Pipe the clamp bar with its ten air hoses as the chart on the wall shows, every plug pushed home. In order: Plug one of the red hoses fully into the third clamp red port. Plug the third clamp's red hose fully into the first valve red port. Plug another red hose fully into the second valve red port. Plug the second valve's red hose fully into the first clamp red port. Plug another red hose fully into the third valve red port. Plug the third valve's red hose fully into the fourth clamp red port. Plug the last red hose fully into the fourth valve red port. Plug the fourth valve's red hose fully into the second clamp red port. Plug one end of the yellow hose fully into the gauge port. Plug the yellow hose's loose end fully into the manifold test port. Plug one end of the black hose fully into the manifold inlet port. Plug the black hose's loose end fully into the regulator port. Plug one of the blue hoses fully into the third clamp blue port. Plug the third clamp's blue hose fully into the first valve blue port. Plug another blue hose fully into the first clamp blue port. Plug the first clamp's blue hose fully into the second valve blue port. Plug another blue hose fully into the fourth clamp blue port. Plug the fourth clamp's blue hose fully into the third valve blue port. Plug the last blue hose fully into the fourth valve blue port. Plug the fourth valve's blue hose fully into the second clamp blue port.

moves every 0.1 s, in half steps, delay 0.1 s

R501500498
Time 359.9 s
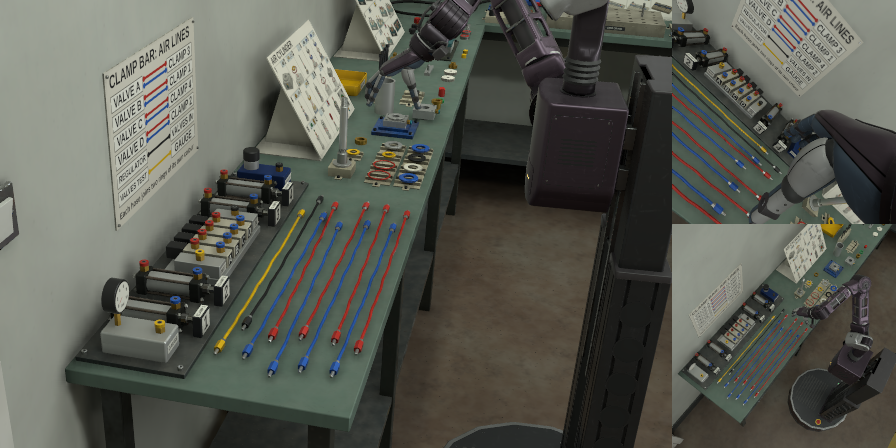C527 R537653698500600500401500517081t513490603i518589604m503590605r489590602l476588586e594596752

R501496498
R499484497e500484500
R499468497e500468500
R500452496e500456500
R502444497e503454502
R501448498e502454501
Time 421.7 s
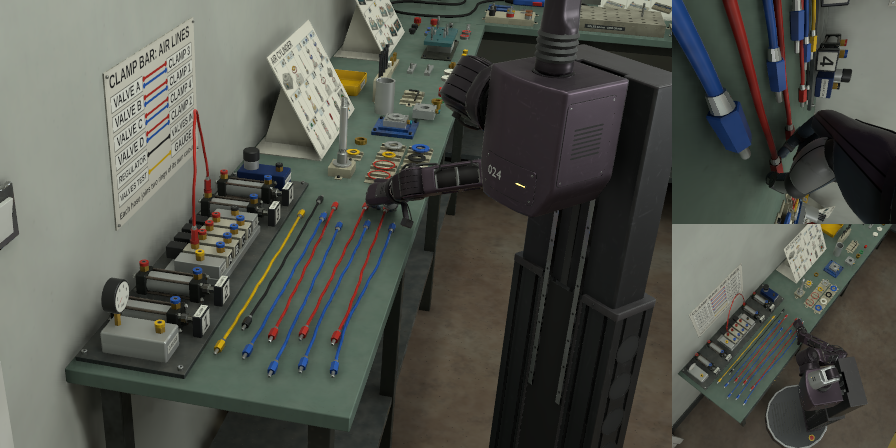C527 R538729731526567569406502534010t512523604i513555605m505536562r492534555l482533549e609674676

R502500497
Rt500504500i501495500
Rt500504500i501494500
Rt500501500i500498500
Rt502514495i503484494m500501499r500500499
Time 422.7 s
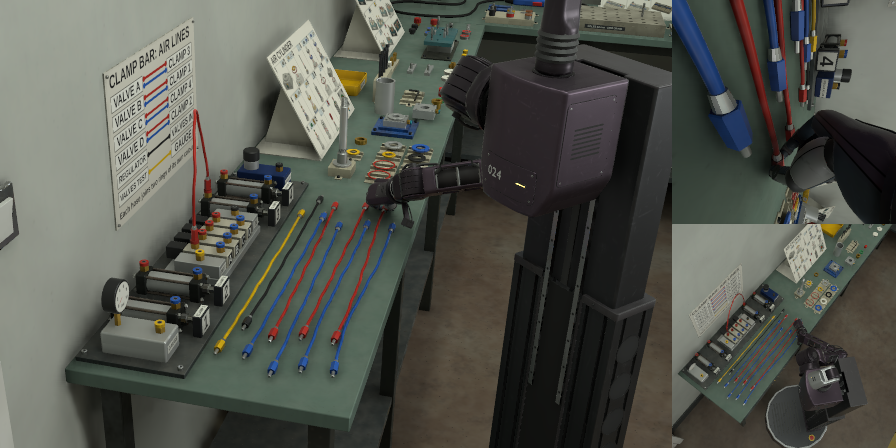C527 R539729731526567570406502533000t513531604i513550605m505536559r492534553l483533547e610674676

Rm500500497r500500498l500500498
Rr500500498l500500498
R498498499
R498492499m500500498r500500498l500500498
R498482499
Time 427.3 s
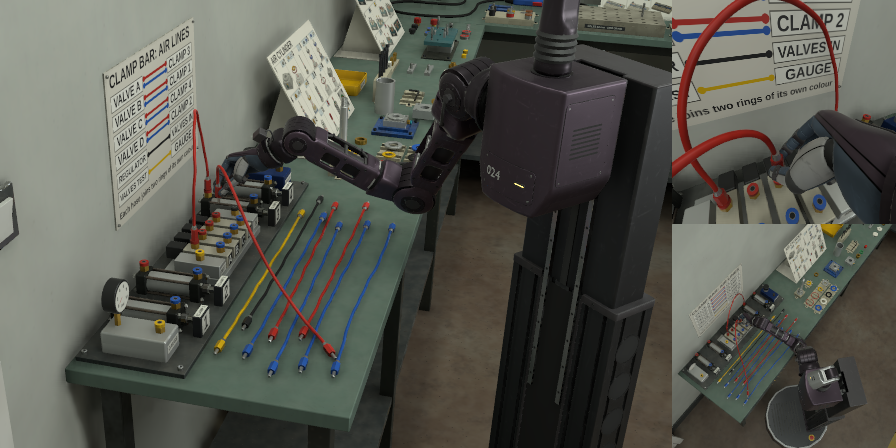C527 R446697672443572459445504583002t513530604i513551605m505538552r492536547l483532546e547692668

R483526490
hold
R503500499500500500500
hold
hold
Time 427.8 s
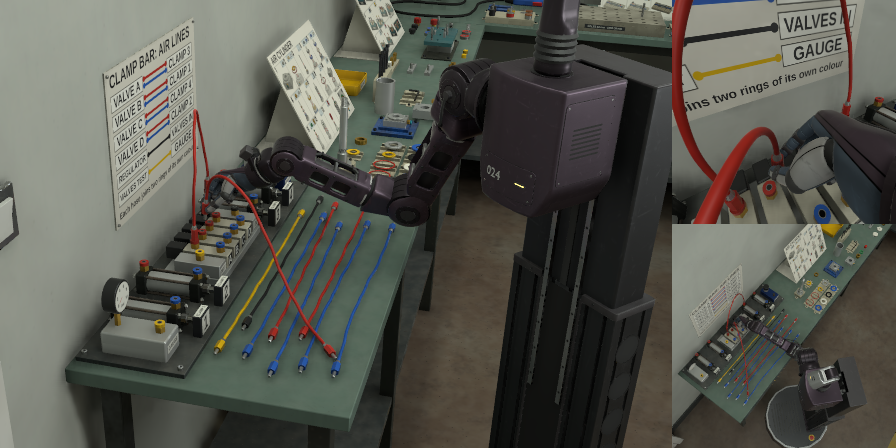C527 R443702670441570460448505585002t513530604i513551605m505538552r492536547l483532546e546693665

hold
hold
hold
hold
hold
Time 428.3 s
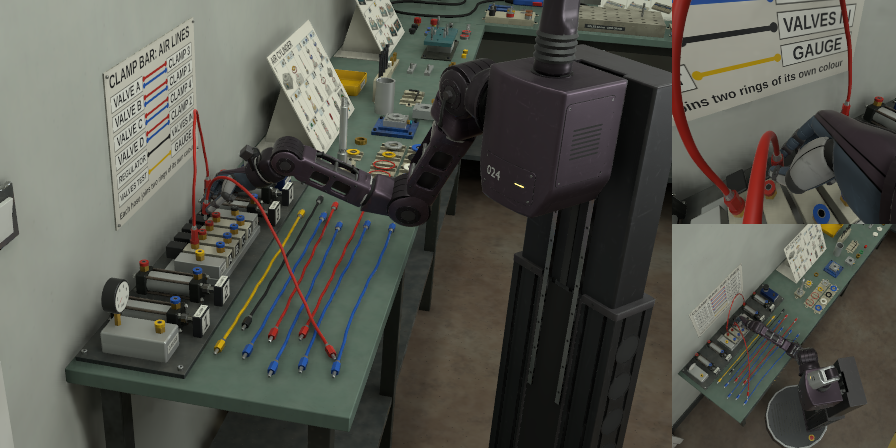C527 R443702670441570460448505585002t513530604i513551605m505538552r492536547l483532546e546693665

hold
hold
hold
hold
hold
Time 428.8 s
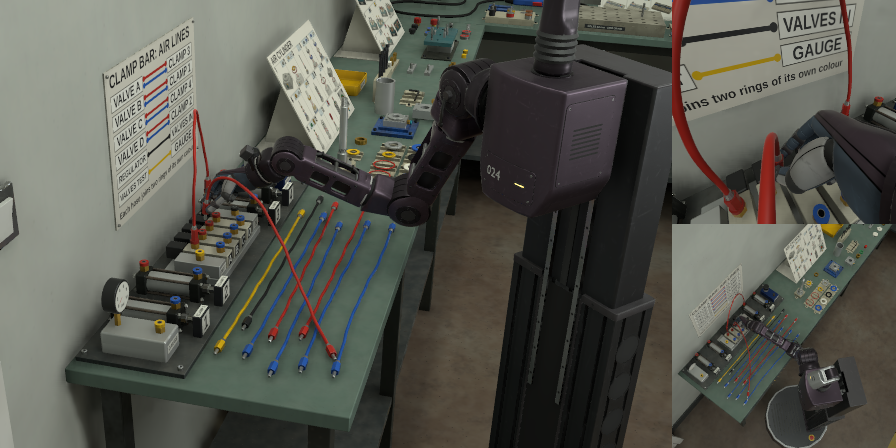C527 R443702670441570460448505585002t513530604i513550605m505538552r492536547l483532546e546693665

hold
hold
hold
R493508484504500489500
R487516471510500480500
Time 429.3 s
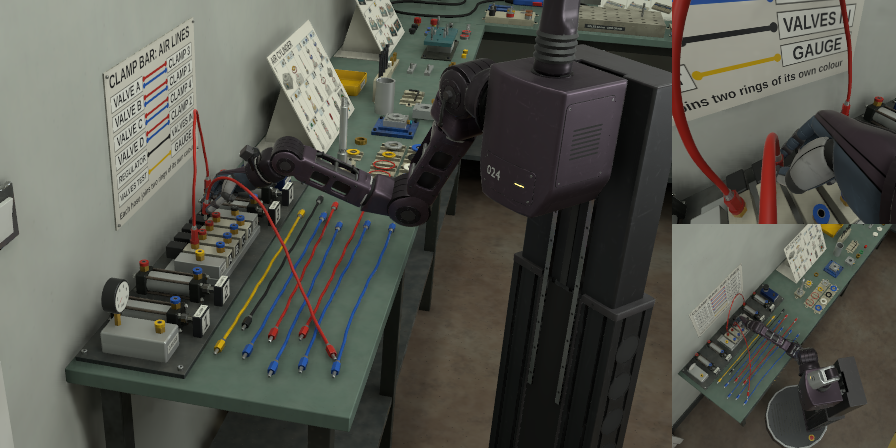C527 R443702670441570460448505585002t512530604i513550605m505538552r492536547l483532546e545693665

R489516472510502483500
R496512484
R500508493501500498500
R501508498
R501508498
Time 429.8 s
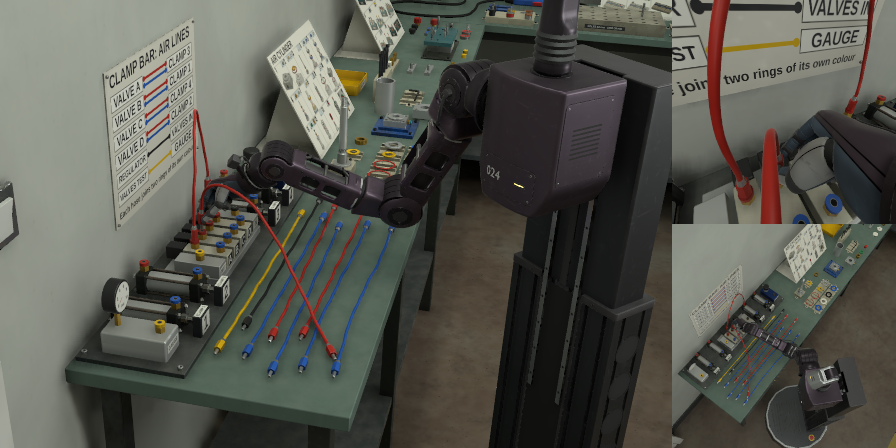C527 R441706666448577464449506586002t512530604i513550605m505538552r492536547l483532546e541693663

R501510498
hold
hold
hold
hold
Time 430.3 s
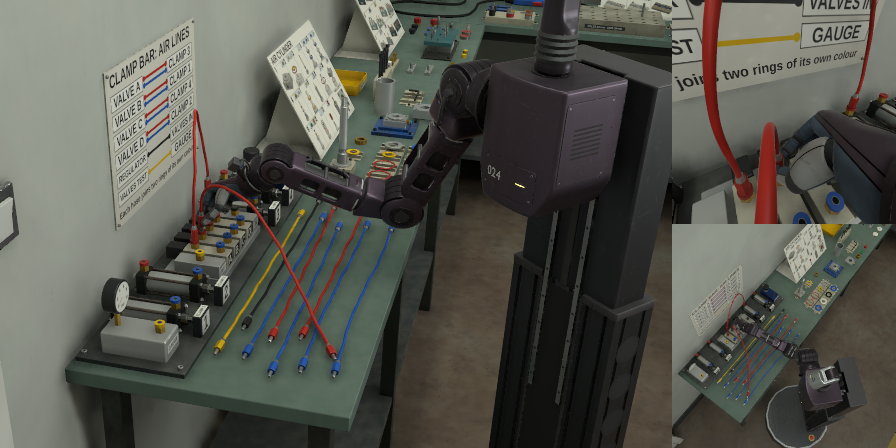C527 R441707666448577463448506585002t513530604i513550605m505538552r492536547l483532546e541693662

R501508498
R501514498
hold
hold
hold
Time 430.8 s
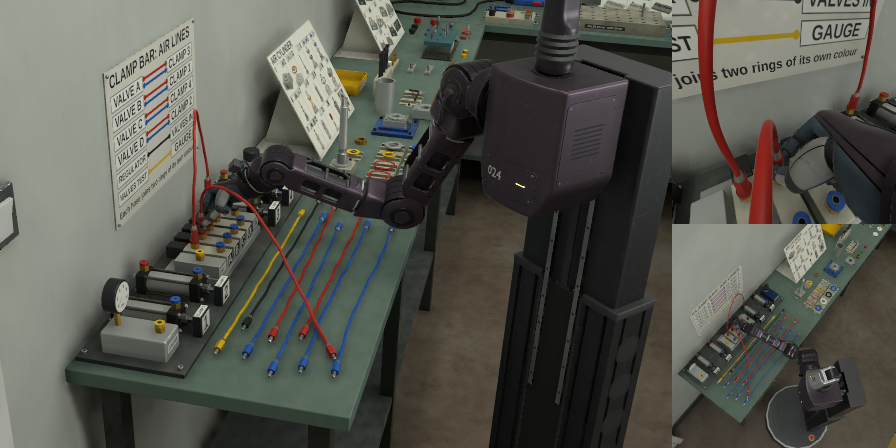C527 R441708666448577464448506585002t514530604i513550605m505538552r492536547l483532546e542693662

hold
hold
hold
R501506498
R501508498
R501510498
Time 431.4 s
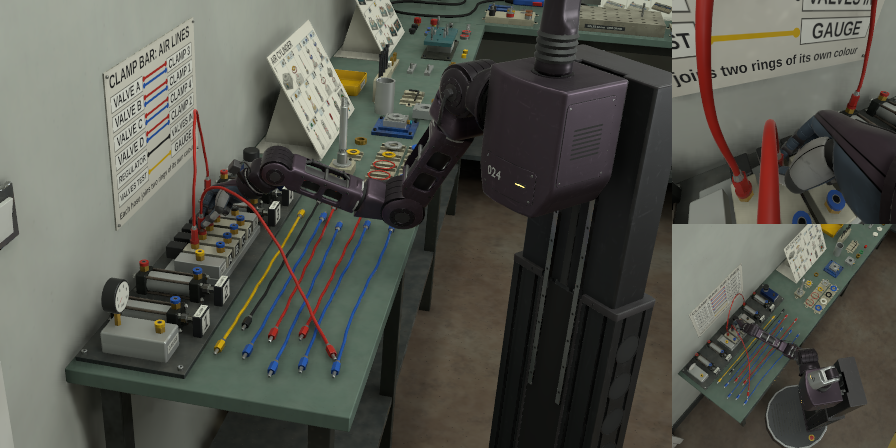C527 R441709666448577464448505585002t514530604i513550605m505538552r492536547l483532546e542693662

R502512497
hold
hold
R499510497
hold
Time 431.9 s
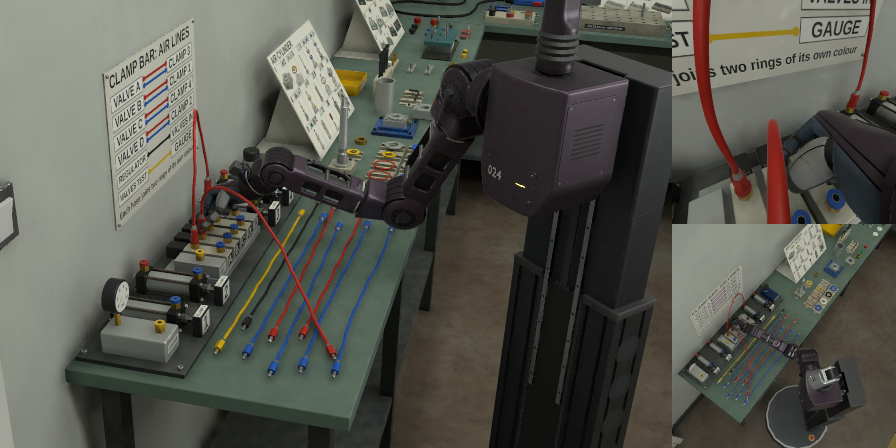C527 R441709666447577464448505585002t515530604i514550605m505538552r492536547l483532546e542693662

hold
hold
hold
R499506497t499509497i501490497l499500500e500498507
R499502497t500501500i500499500l500500501
Rt500498500i500502500l501500500
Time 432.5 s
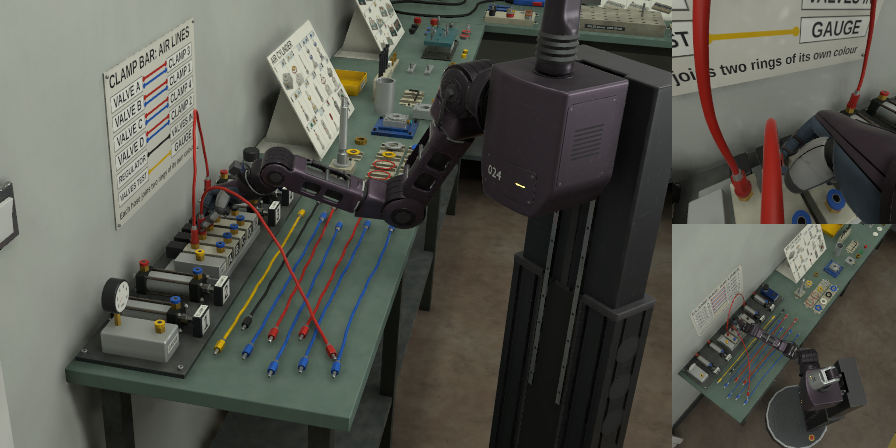C527 R441709666448577464448505585003t515529604i513550605m505538552r492536547l482532546e542693663

R500502496501500498500t500498500i500503500l501500500
R499494497506498494500
R498482499513496489500
R497474501518496485500i500499500
R496476500520496486500i500499500
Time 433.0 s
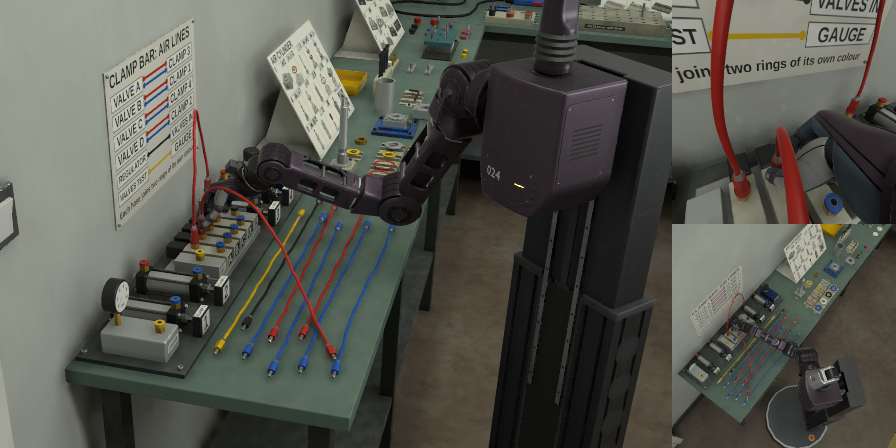C527 R441707666454583469447502585007t515526604i513553605m505538552r492536547l483532546e539691664

R497484498512498491500
hold
hold
Rt500501499
hold
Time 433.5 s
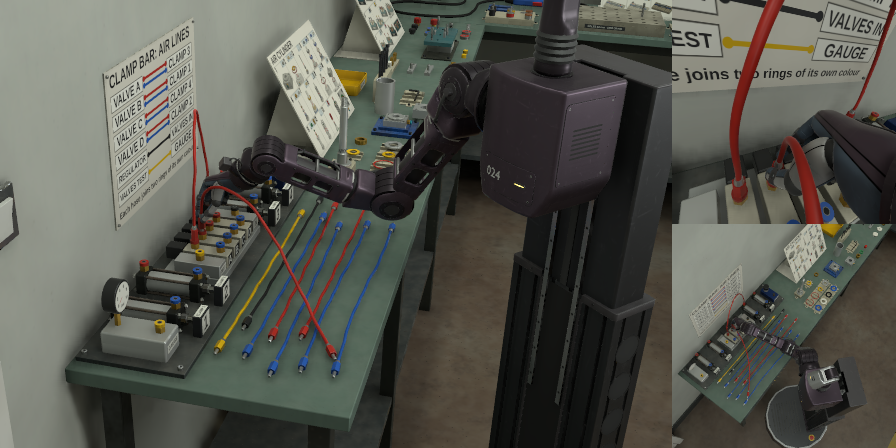C527 R440705666458586473446500584006t515526604i513553605m505538552r492536547l483532546e536690665

hold
hold
R503500499t501501500
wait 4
Rt500501500
hold
hold
Rt499501500
hold
hold
R501492498t497498500i500496500m500499510r500498508l499501504
R501486498
Ri500496500r500498507
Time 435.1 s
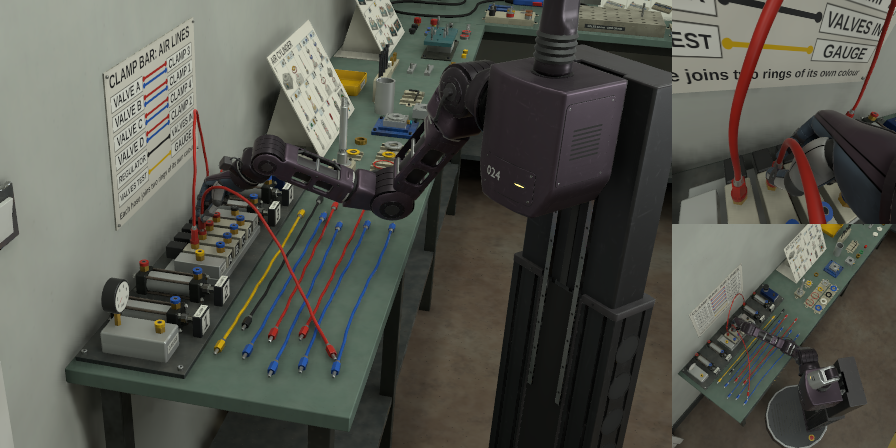C527 R441704666458586473446500584005t513525604i513550605m505536559r492534553l482532548e536690665

Rt500505499i500496498
Rt502518494i503485493m500500499r500500499l500501499
R501500498t500503501i500499501m500500501r500500501l500500501
R501504498t501505499i501496499r499500500l501500500
R503506499t502520491i503480490m500500499r500500499l501500499
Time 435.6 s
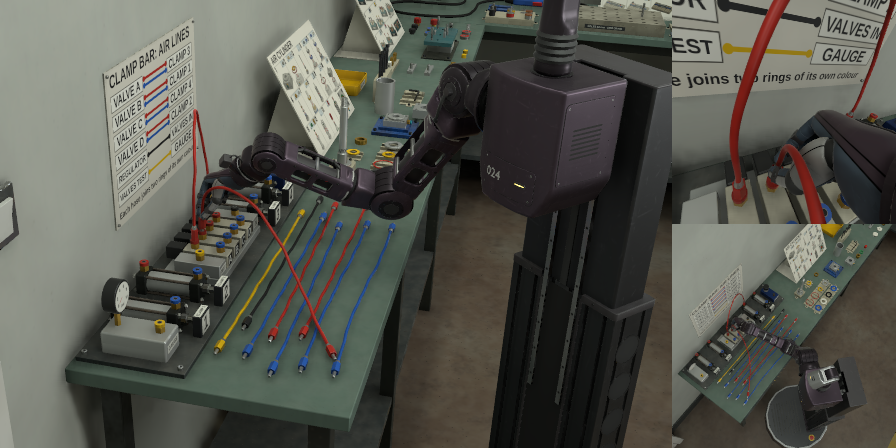C527 R441704666457586473446500584000t513529604i514546605m505536562r492534555l482533550e536689665

R503512499t505535480i507466477m500500497r500500497
R500516500l501500498
R501520498t505535479i507467476m500500497r500500498l500500498
R501526498t504534480i507468477m500500497r500500498
R501532498t503531483i506470480r500500498l500500498
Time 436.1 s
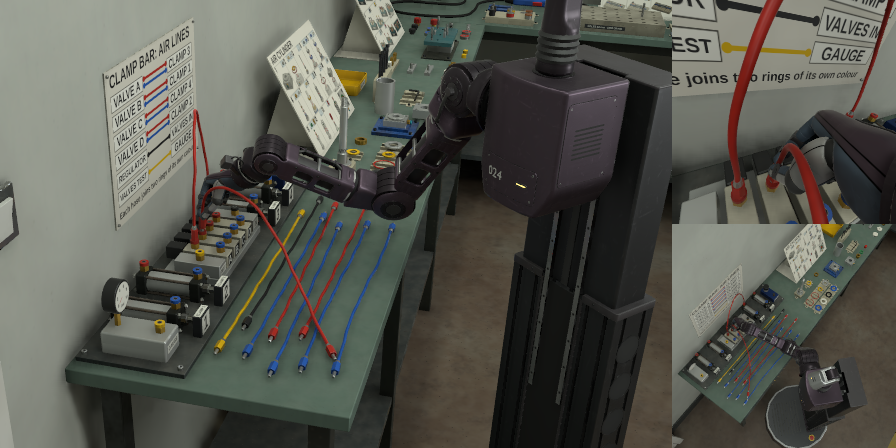C527 R441704667456586473446499584000t514531603i515544604m505537558r492534552l482533547e537690665

R501536498t503528486i505473483m500500497r500500498
R501538498t503526488i505475486r500500498l501501498
R499542497t502524489i504476487m500500498r500500498
R499542497t502523490i504477488m500500498r500501498l500501498
R500542496t501522491i504479489
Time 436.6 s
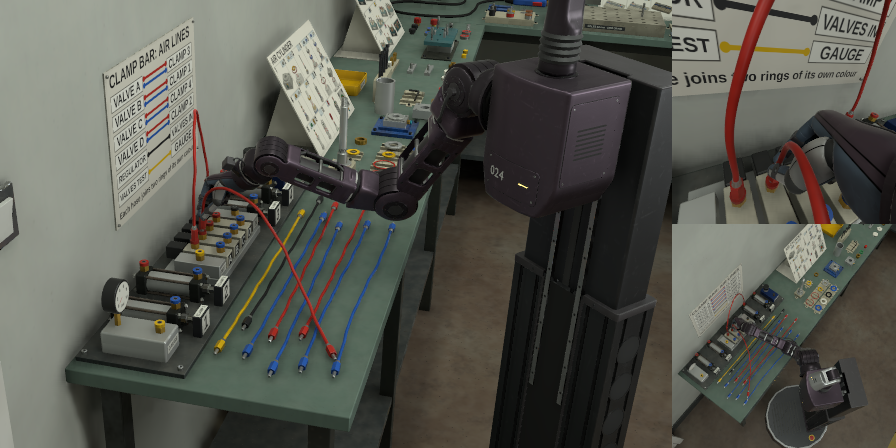C527 R441705667455585473446498584000t515530603i515544604m505537555r492534549l482534544e537690665

R500542496m500501498
R502538497t499522491i503482491r500501499l500501499
R503526495
R503514495t499521491i503483492
R501506494r499501499
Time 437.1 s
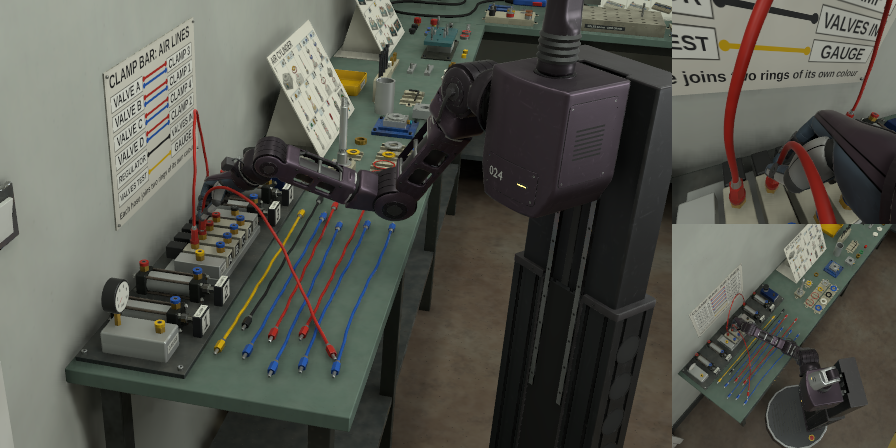C527 R440705667456586473446499584000t517530604i515542604m505538553r492535548l482535543e537690665

R503498495t499520492i503484492
R503498495t499519493i503485493
Rt499517494i503487494
Rt499515495i502488495
Rt499513496i502490496
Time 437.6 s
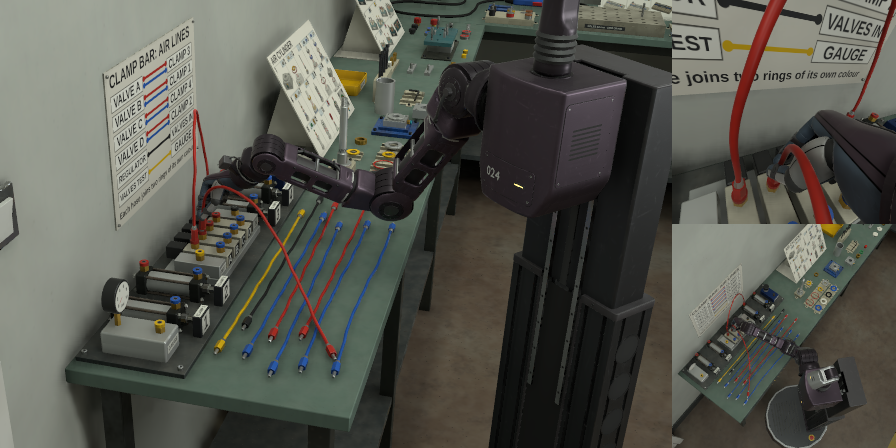C527 R440704666457586473446500584000t515530604i514543605m505538553r491536547l482535543e536690665

Rt499510497i502492497
Rt499509497i501493497m500500501
Rt499503498i500500499m500498503r500500501l500500501
R503500499t498497500i498508500m500499507r500499505l501499504
Rt498495500i499510500m500499505r500498508l501498507
Rt498495501i499510501m500500503
Rt498496500m500500502
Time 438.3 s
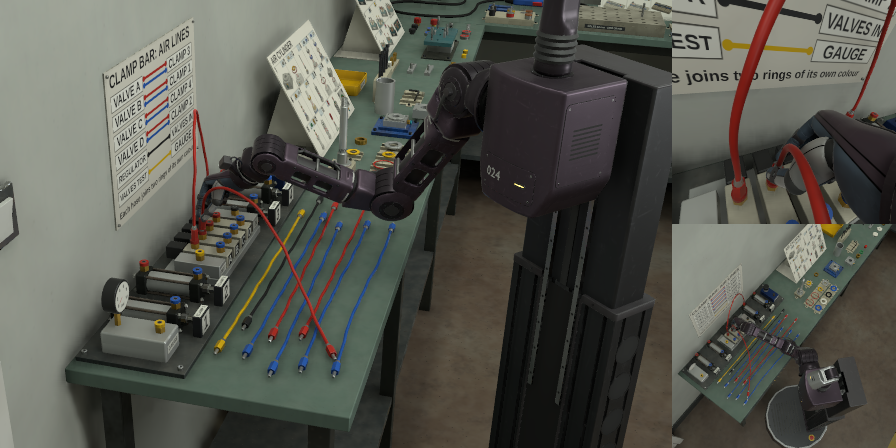C527 R441705667458587473446500584007t513525604i513553605m505536559r491534554l482533549e536690665

Ri500502500
Rt499500500m500500502
Rt500501500m500500502
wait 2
R501500498
R501502498
hold
R503502499
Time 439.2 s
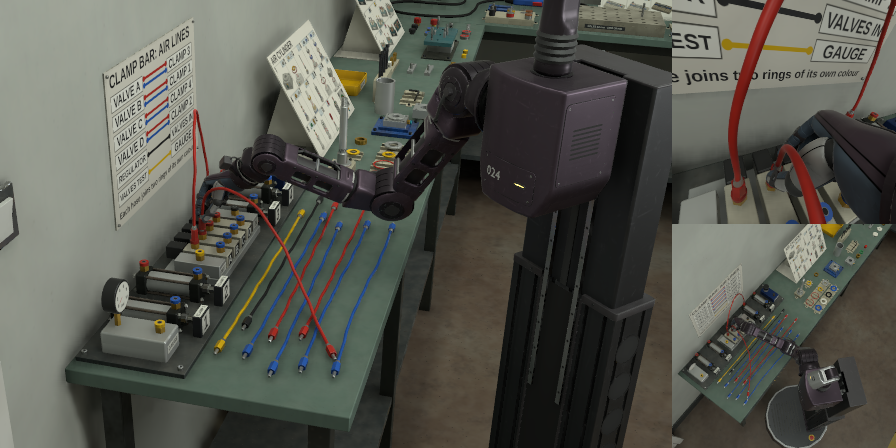C527 R441705666458586473446500584009t512524604i513555605m505536562r491534555l482533550e536690664

hold
R501500498
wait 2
R501492498t500505500i500497500
R501488498
R501490498t500505500i500497500
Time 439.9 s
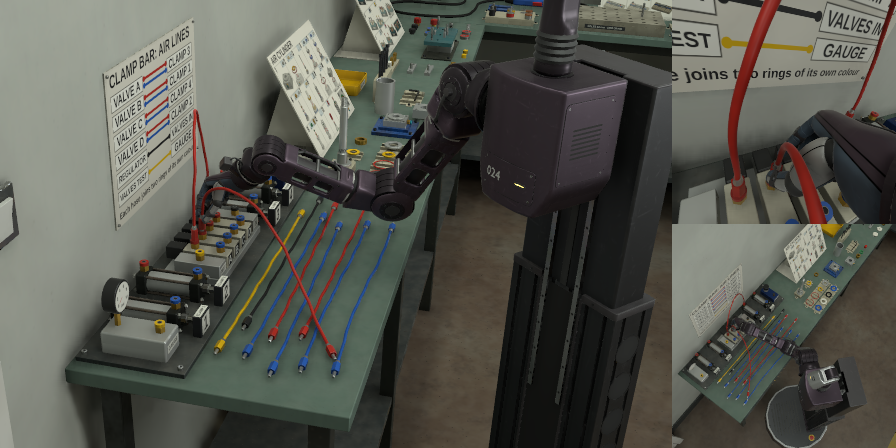C527 R441704666458586473446500584007t513526605i513554605m505536562r491534555l482533550e536690665

Rt500504500i500497501
Rt500501500i500497501
R501500498i500495500
R501504498t501509497i501492497
R501508498t502518493i503486493m500500498r500500498l500500498
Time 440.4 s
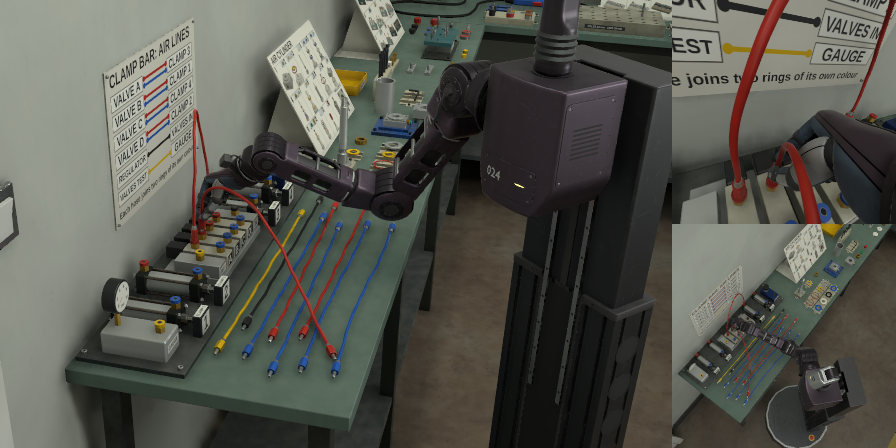C527 R441704666458586473446500584001t512529605i513549606m505536562r491534555l482533550e536690665

R501510498t501515495i502489495m500500497
R501514498t502519493i503485494r500500497e503498507
R500518500t503528487i504475487m500500497l501500498e506500506
R500524500t504535480i505468480m500500497r500500498
R500526500t503533481i502470481r500500498l501500498
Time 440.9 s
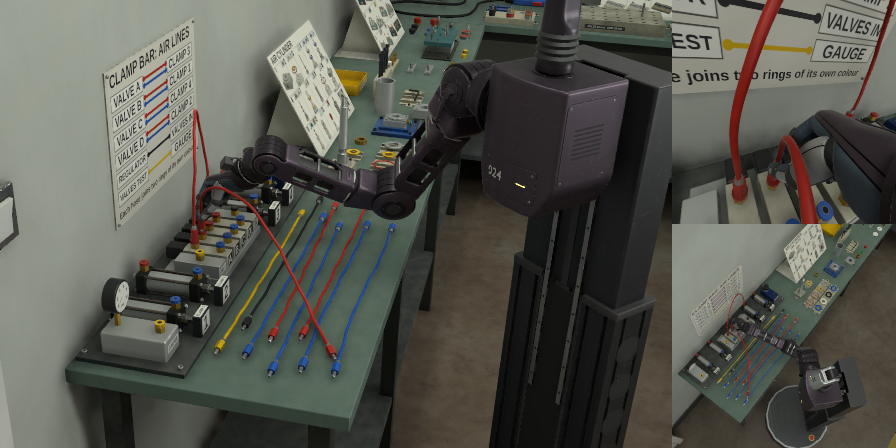C527 R441705666457586473446499584000t515533604i517547605m505536558r491534552l482533547e537690665

R500532500t502530483i504472483m500500497r500500498l500500498
R502536501t502527486i504474486r500500498
R502540501t501525488i504476488m500500498r500501498l500500498
R500540500t500523489i503478489m500501498r500501498l500501498
R500540500t499522490i503479490
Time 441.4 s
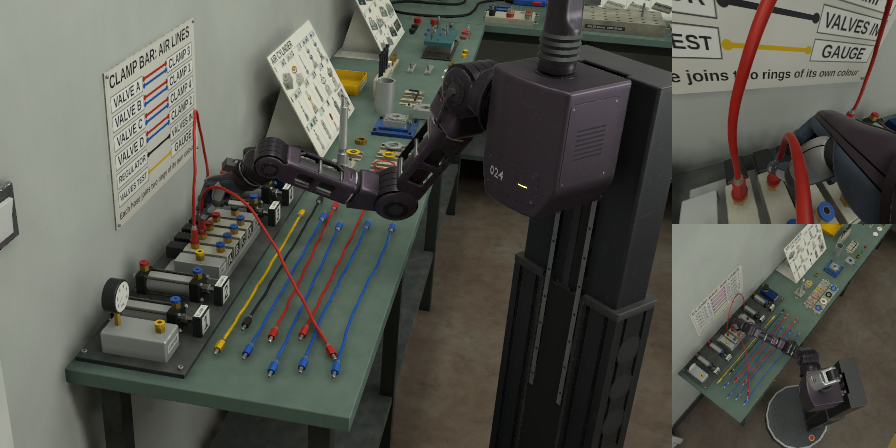C527 R441705666455585473446498584000t517533604i514548605m505536555r492534549l482533544e537690665

Rt498520491i503481491r500501498
Rm500501499l500501499
Rr500501499
R499538497500500493500t498522490i504480491r500501499
Rt498525488i504479489
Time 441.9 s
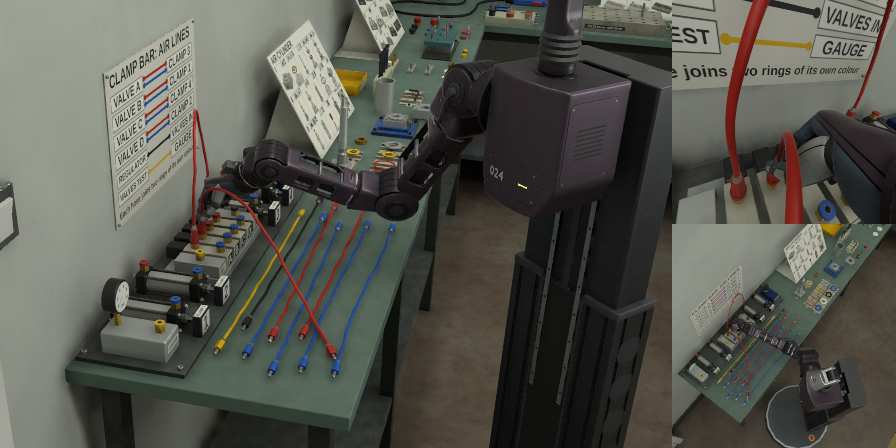C527 R441706667455585473446498584000t519532604i514546604m505538553r492535547l482535543e537690665

Rt498527486i505477488
hold
Rt498528486
Ri504477488
R501524498t498526487i504479489
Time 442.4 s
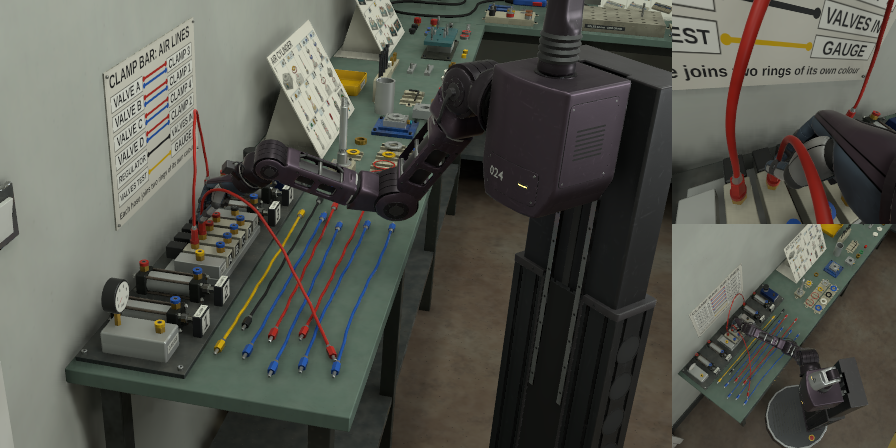C527 R441706667455585473446498584000t519532604i514546604m505538553r492536547l482535542e537690665

R499514497t498524488i504480490
R499504497t497523490i503481491
R499500497t497522490i503482491
R499498497
Ri503483492
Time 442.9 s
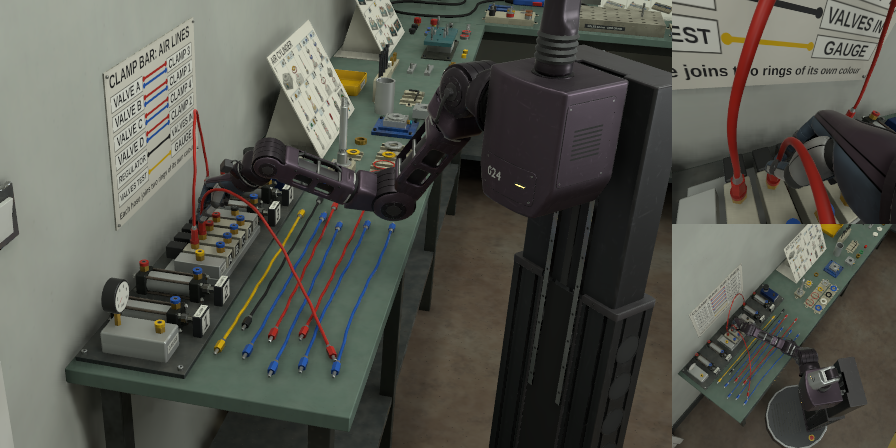C527 R441706667457586473446500584000t518532604i514546604m505538553r492536547l482535542e537690665

R501494498t497521491
R501488498
R500486500
R500486500
hold
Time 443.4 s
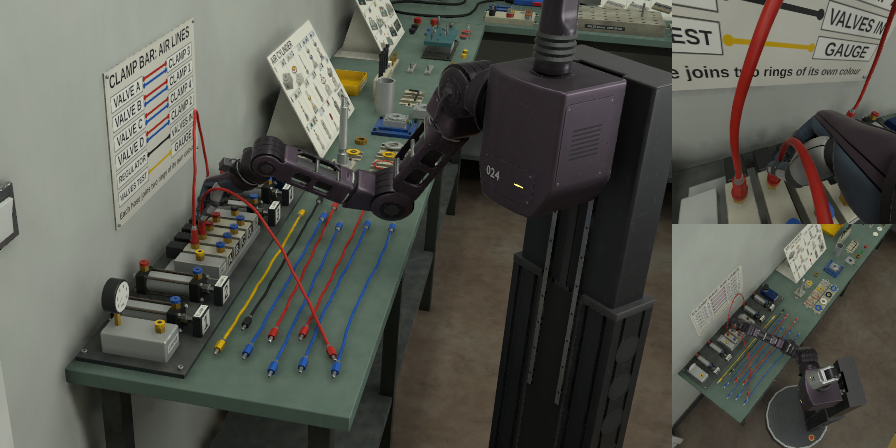C527 R440705666458587473446500584000t515533604i514546605m505538553r492536547l482535542e536690665

hold
hold
hold
hold
Ri501489494
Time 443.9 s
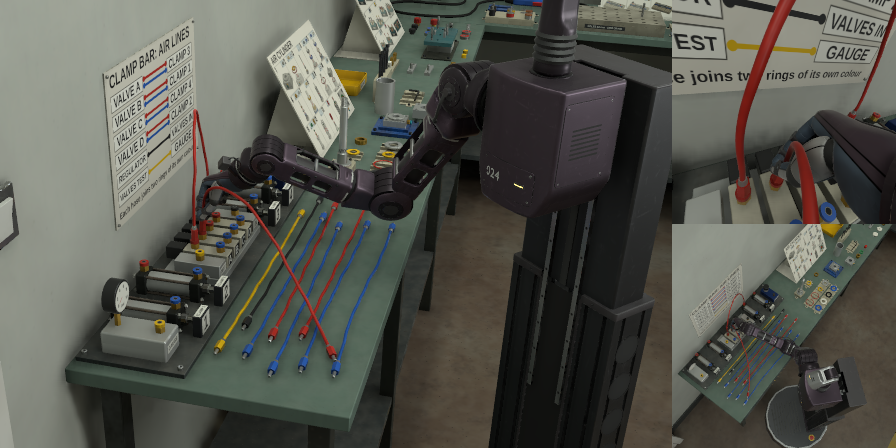C527 R440705666458586473446500584000t513535604i516540602m505538553r492536547l482535542e536690665

Rt500498501i498508503m500499502r500500502l500499502
Ri498504503m500499510r500498509l501498508
R503498499500500500500
Ri499499501
Ri500497499
